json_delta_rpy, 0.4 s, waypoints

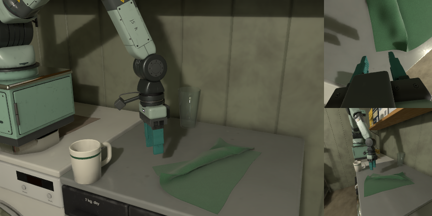R 462 28 68, 7 -3 -100, 73 -68 7, 51. Camera 820 -674 440, -41 86 -31, 90 43 0

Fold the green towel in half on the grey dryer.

{"arm": {"position": {"x": -17.0, "y": -18.0, "z": -7.5}, "rotation": {"roll": 0.0, "pitch": 2.1, "yaw": -2.2}}}
